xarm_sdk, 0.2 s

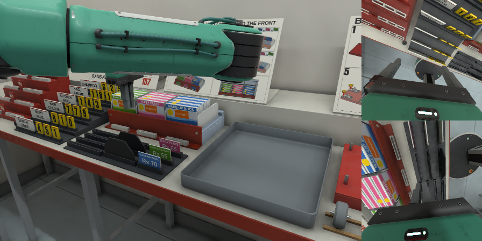R 490 -210 971, 0 1 -100, -97 22 0, 5. L 557 249 1102, 0 0 -100, 0 -100 0, 110. Base. Camera -194 -627 1226, 87 32 -38, 33 -94 -5
right.set_servo_cartesian([489.9, -210.3, 970.5, -180.0, 0.3, -103.0])
right.set_gripper_position(42)
left.set_servo_cartesian([556.9, 249.0, 1101.8, 180.0, 0.1, 0.0])
left.set_gripper_position(850)
base.move(0.0, 0.0, 0.0)

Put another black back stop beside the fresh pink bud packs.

right.set_servo_cartesian([455.6, -221.6, 966.8, -180.1, 0.3, -103.0])
right.set_gripper_position(60)
left.set_servo_cartesian([557.0, 249.2, 1101.8, 180.0, 0.1, 0.0])
base.move(0.0, 0.1, 0.0)
